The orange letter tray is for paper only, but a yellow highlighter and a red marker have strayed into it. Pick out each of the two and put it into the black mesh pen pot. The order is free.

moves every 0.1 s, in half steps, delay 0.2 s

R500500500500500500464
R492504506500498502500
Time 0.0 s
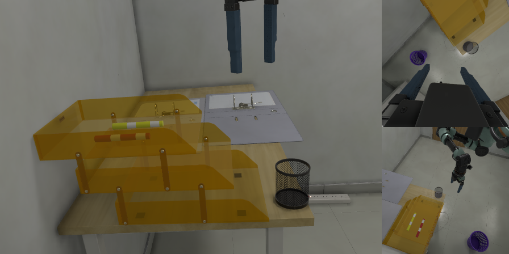C521 R520530393500600500575500567080e583470435

R483510515502496502500
R469520525504490506500
R456530534507482514500
R444536541507476518500
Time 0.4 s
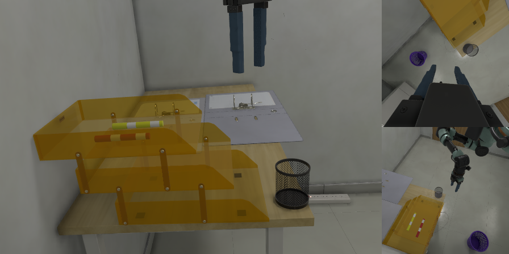C521 R516532396498600501572501570044e582472435

R438540547509474518500e496530506
R434542551509474518500e494528504
R430542551509472520500e496532504
R428542553509472520500e496538504
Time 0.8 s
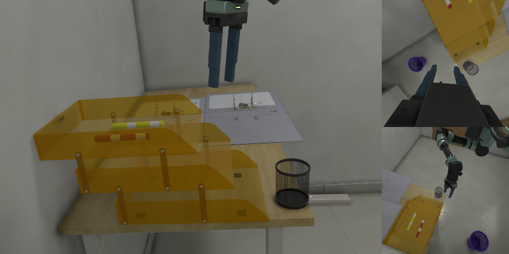C521 R500542407482598505554505584044e581479437

R429542557509472520500e492542502
R429542557509474520500e496538502
R429542555509474522500e492538500
R430540553511472522500
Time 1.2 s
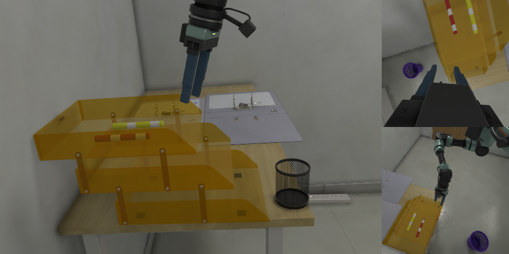C521 R485552420467594506535506594044e579488437

R434538551511472520500
R440536547509474518500
R446532539509476520500
R457526530507480516500e490528494
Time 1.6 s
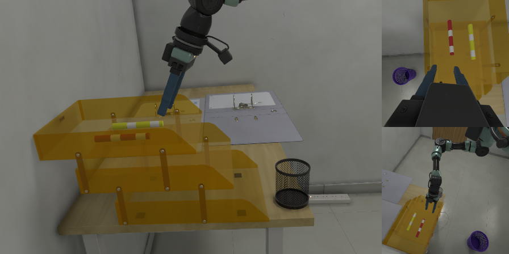C521 R471560430453588504514503599044e576497436

R469520523504488510500e486516495
R481512515502494506500
hold
hold
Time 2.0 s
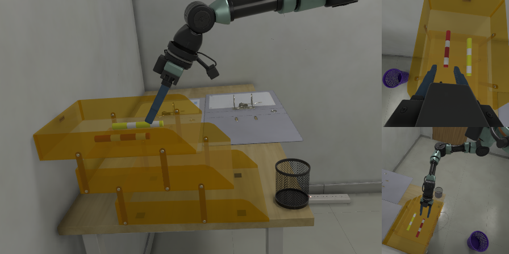C521 R466564434447585502505501600044e574502435

hold
R500502500
R492512500
R484526503
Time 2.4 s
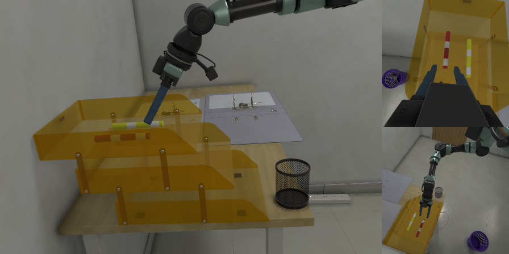C521 R465564434447585502505501600044e574502435

R478540503
R474548503
R476538503500502500500
R484524501
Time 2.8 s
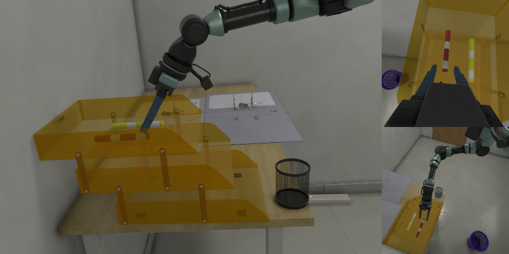C521 R461573435447585502505501600044e569507433

R492512500
hold
R500500500
R500500500500500500460
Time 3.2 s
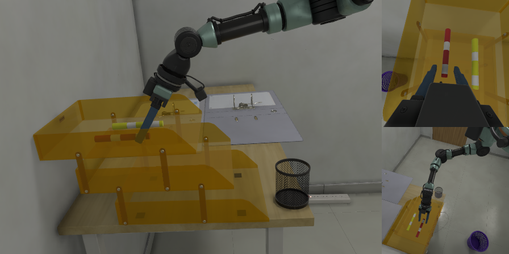C521 R459576435447585502506501600044e566509431

R500500500500500500460
R500500500500500500460
R500500500500500500473
hold
hold
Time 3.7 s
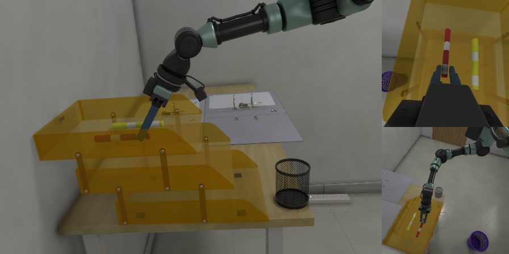C521 R458576435447585502506501600015e566509431

hold
hold
R508484500500500498500e502484506
R518464497500500494500e513468511
R536446496497502484500e513454513
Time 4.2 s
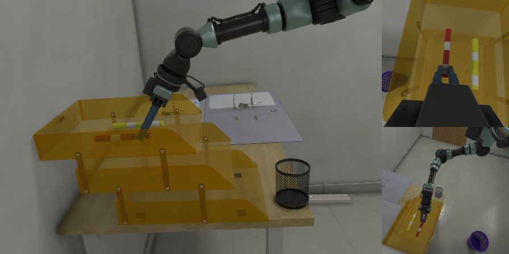C521 R459575435448585503506501600014e566508432

R554436495497504474500e507444512
R568438493494502468500e508438510
R580444490494502464500e508442508
R588452490494504462500
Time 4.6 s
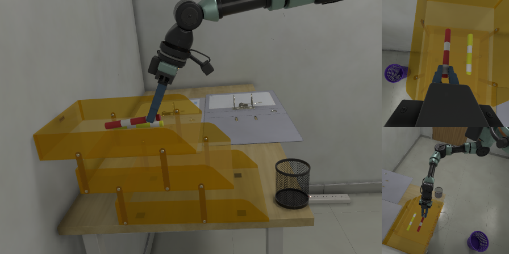C521 R470562434463593502508502600015e569496435

R594458488494504462500
R602466487494504462500
R612476489494504462500e526464505
R616486489494502462500e530470505
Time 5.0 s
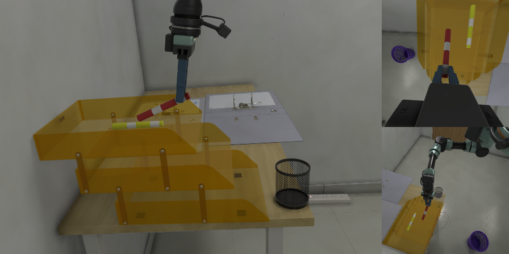C521 R490552432490599499512502599015e573487436

R618496490494504462500e532478504
R616504489494504462500
R612510489494504462500
R608518489494504462500
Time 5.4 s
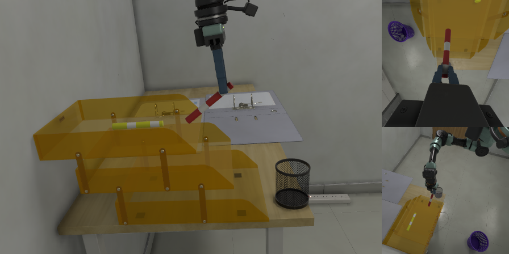C521 R515551430517598495515502599015e580481437

R604524491494504462500e520506503
R598530491494504462500e510504502
R588534494494504464500e494492498
R578538494494504464500e488500499
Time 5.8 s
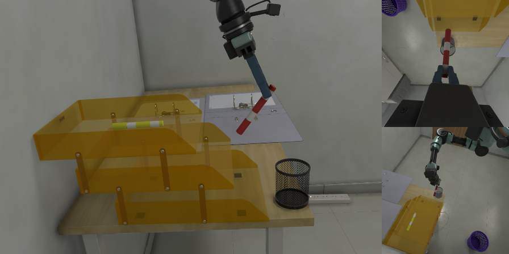C521 R538557428544589491519501598015e585482438

R568540495494504468500e484522501
R550538494497502478500
R532530498499500488500
R516516499
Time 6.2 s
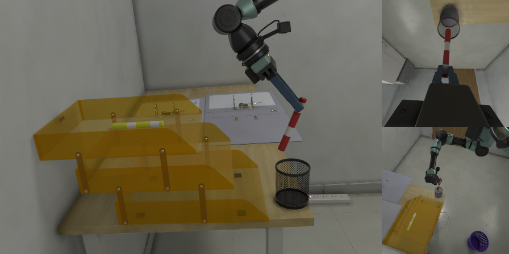C521 R554566427563576486521500598015e583485438

hold
hold
hold
R498512500
R498526502
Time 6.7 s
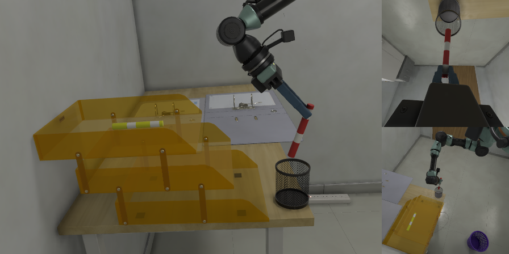C521 R555568427564575486521500598015e583487438

R498548502
R498566500
R498576500e480546495
R500578500e480546493
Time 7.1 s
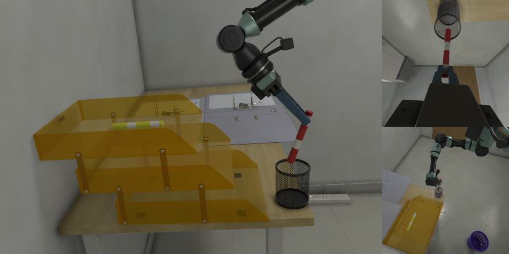C521 R555576427564575486521500598015e581494437

R500570500e484542493
R502554500e488534495
R500536500
R500524498
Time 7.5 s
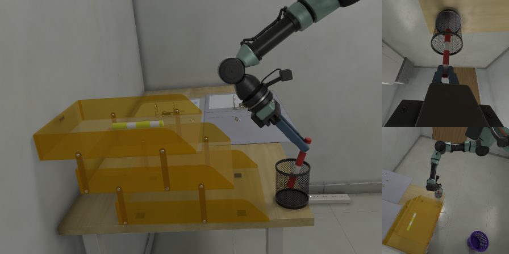C521 R555593427565575486521500598015e577503436

R500512500
hold
hold
hold
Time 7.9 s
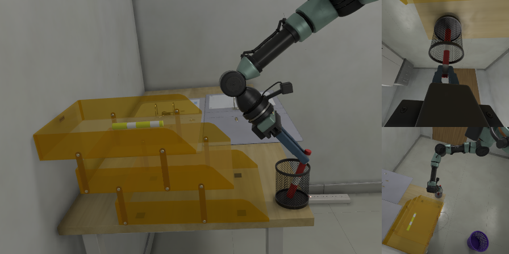C521 R555596427564575486521500598015e576505435

R500500500500500500518
hold
hold
hold
hold
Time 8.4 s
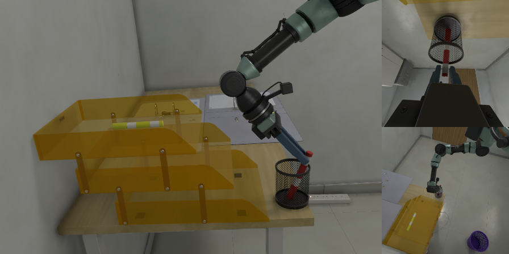C521 R555596427564575486521500598033e576505435

hold
R490486504500500502512
R476472509500500508500
R463462516503498518500
R449456522503496528500
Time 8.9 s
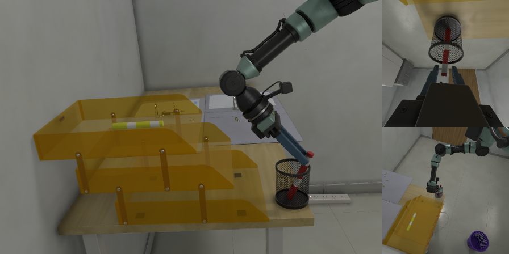C521 R552593428562577486521500598045e577503436

R437452525504496534500e524456509
R431452525504498534500e516458505
R423454526506498534500
R417458528506496536500
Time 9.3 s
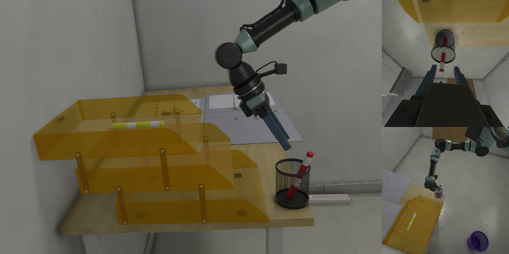C521 R541584432545589490518502598045e581494438

R417460528504496534500
R417462530504496534500
R415466532506496536500
R413468532506496536500
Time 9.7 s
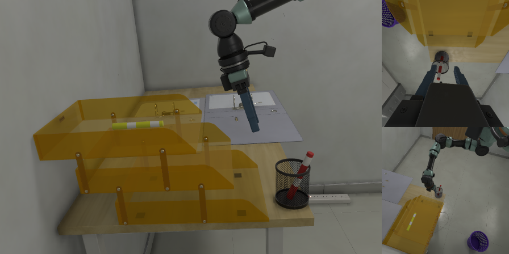C521 R523574438521598494515503599045e583490438

R413470530506496536500
R413472530506496536500e496496500
R415478528504496536500e492498500
R415482526504498536500
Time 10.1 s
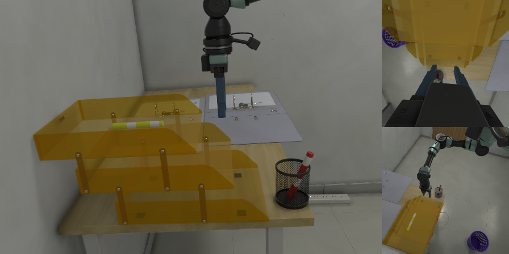C521 R502566446490599498511503599045e582490438

R417488526506498536500
R423494524506496536500
R431498519506496534500
R439502515506498532500
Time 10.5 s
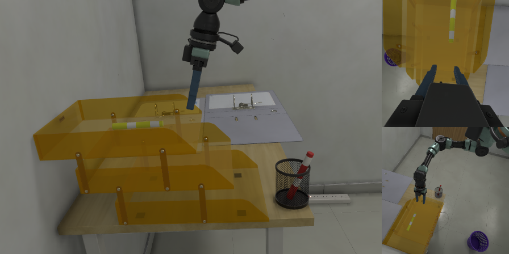C521 R486563451467594501508502600045e580495437

R450506510503498524500
R466508508503498514500e490514496
R482506503
R494502500500500502500
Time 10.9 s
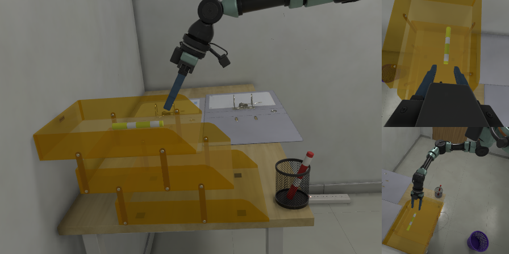C521 R473564454448585502505501600045e579501436

hold
hold
R492514500
R484528501
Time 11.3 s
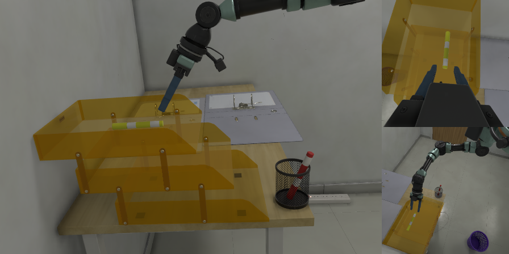C521 R472564454447585502505501600045e578501436

R476540503
R472548503
R476540501
R484526499
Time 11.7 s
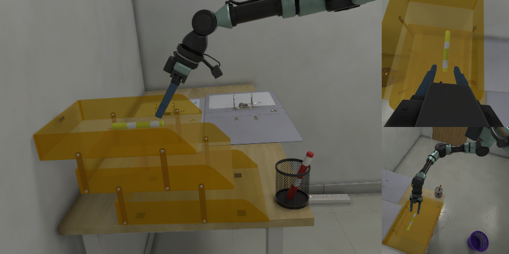C521 R468571455447585502505501600045e572507434

R494512500
hold
hold
R500500500500500500460
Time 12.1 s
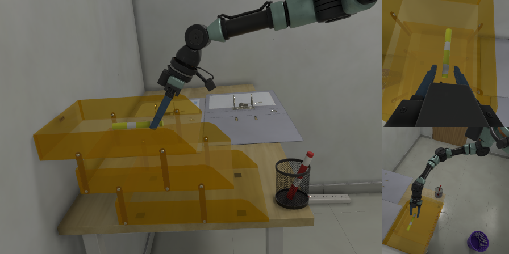C521 R465576454447585502505501600045e569509433

R500500500500500500460
R500500500500500500460
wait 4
R500500500500500500471
hold
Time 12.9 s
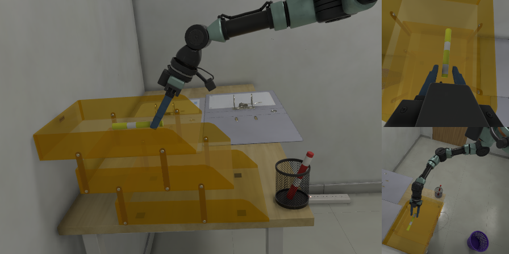C521 R465576454447585502505501600022e569509433

hold
hold
hold
R506484500500500498500
R516466497500500494500e512472509
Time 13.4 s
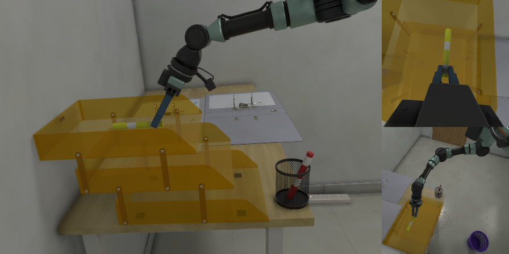C521 R465576454447585502505501600015e569509433

R528450495499502484500e505450512
R540442490497504474500e498442508
R551442484494504468500e496444504
R561446479494502466500e496440504
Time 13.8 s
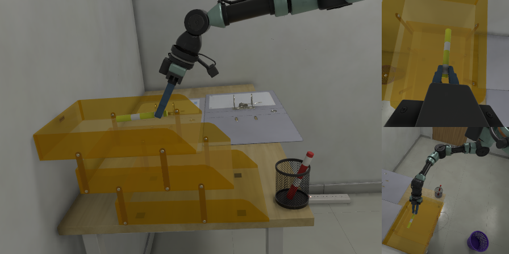C521 R472564453460592502508501600015e571499435

R569454477494502464500
R575458472492504464500
R579464470492504464500
R583472468494502464500
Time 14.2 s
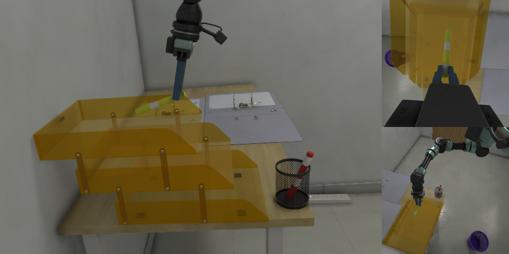C521 R485555448482598499510502599015e571488435

R586478466494502464500e510466500
R588486464494504464500e508468500
R590494464494504464500
R592498464494504464500
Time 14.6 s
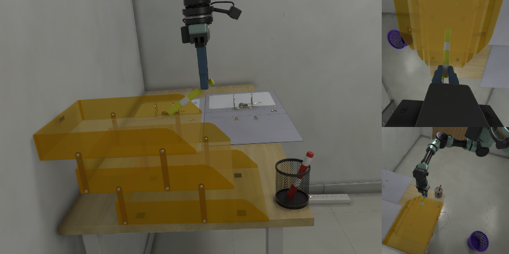C521 R504550441508600496513503599015e574480435

R590504464494504464500
R590510466494502464500e508498502
R584516466492502464500e504502502
R578520466494504464500e494496498
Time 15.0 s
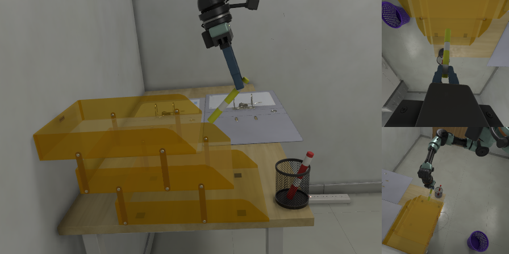C521 R524551434534594492516502599015e577479436

R572528467494504464500e484492495
R567532469494504464500
R561538473494504466500
R553544475495502470500
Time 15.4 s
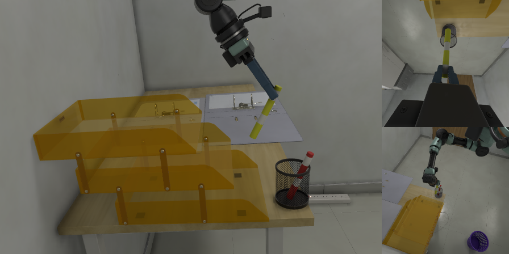C521 R542559426561578487520501598015e575480436

R539538482497502480500
R525530489500502490500
R514518493
hold
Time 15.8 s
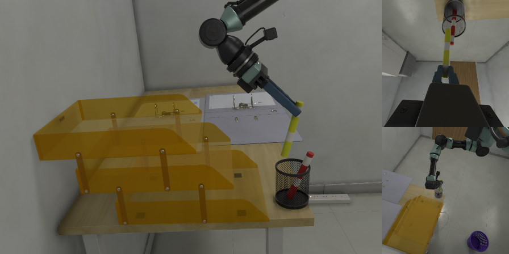C521 R549566423570569484522500598015e573487436

hold
hold
R498512500
R500528502e490514498
R500550500
